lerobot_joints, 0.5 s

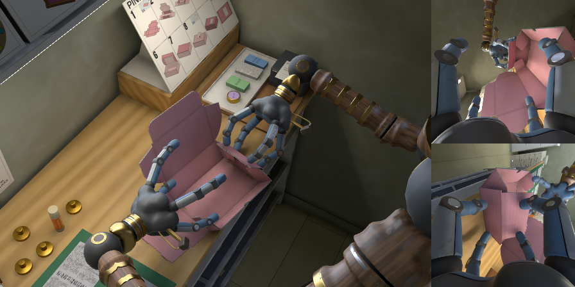R joints -55 -7 61 105 62 -92 -33, 545 -92 873, 14 82 -56, 76 27 59, 100, tips 0 -60 179, 60 0 179, 0 60 179, -59 0 179. L joints 65 49 -102 77 138 -75 -62, 577 121 951, -17 -98 -11, -68 20 -70, 191, tips 0 106 180, 105 0 180, 0 -105 180, -106 0 180. Torso joints 459. Base. Camera 171 737 1983, 32 -56 -77, -85 -53 4
{"right_j1.pos": -55.3, "right_j2.pos": -6.8, "right_j3.pos": 60.9, "right_j4.pos": 104.8, "right_j5.pos": 62.0, "right_j6.pos": -91.8, "right_j7.pos": -32.6, "right_grip.pos": 51, "right_thumb_x.pos": 0.0, "right_thumb_y.pos": -59.5, "right_thumb_z.pos": 178.7, "right_index_x.pos": 60.0, "right_index_y.pos": 0.1, "right_index_z.pos": 178.6, "right_middle_x.pos": 0.2, "right_middle_y.pos": 60.1, "right_middle_z.pos": 178.6, "right_ring_x.pos": -59.4, "right_ring_y.pos": -0.1, "right_ring_z.pos": 178.8, "left_j1.pos": 64.8, "left_j2.pos": 48.5, "left_j3.pos": -102.2, "left_j4.pos": 77.3, "left_j5.pos": 138.0, "left_j6.pos": -75.3, "left_j7.pos": -61.6, "left_grip.pos": 98, "left_thumb_x.pos": 0.0, "left_thumb_y.pos": 105.8, "left_thumb_z.pos": 180.0, "left_index_x.pos": 105.1, "left_index_y.pos": 0.2, "left_index_z.pos": 180.0, "left_middle_x.pos": -0.2, "left_middle_y.pos": -105.3, "left_middle_z.pos": 179.9, "left_ring_x.pos": -105.5, "left_ring_y.pos": -0.4, "left_ring_z.pos": 180.3, "t1.pos": 458.9, "forward.pos": 0.0, "left.pos": 0.0, "turn_left.pos": 0.0}

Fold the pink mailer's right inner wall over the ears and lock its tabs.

{"right_j1.pos": -55.3, "right_j2.pos": -6.7, "right_j3.pos": 60.9, "right_j4.pos": 104.8, "right_j5.pos": 61.9, "right_j6.pos": -91.8, "right_j7.pos": -32.6, "right_grip.pos": 51, "right_thumb_x.pos": 0.0, "right_thumb_y.pos": -59.7, "right_thumb_z.pos": 178.7, "right_index_x.pos": 60.0, "right_index_y.pos": 0.2, "right_index_z.pos": 179.6, "right_middle_x.pos": 0.2, "right_middle_y.pos": 60.5, "right_middle_z.pos": 178.6, "right_ring_x.pos": -59.3, "right_ring_y.pos": 0.0, "right_ring_z.pos": 178.8, "left_j1.pos": 64.2, "left_j2.pos": 48.5, "left_j3.pos": -102.2, "left_j4.pos": 76.8, "left_j5.pos": 137.1, "left_j6.pos": -74.9, "left_j7.pos": -61.8, "left_grip.pos": 92, "left_thumb_x.pos": 0.0, "left_thumb_y.pos": 100.4, "left_thumb_z.pos": 178.4, "left_index_x.pos": 98.6, "left_index_y.pos": 0.2, "left_index_z.pos": 179.0, "left_middle_x.pos": -0.2, "left_middle_y.pos": -98.7, "left_middle_z.pos": 178.9, "left_ring_x.pos": -100.9, "left_ring_y.pos": -0.5, "left_ring_z.pos": 178.6, "t1.pos": 458.6, "forward.pos": -0.1, "left.pos": 0.0, "turn_left.pos": 0.0}
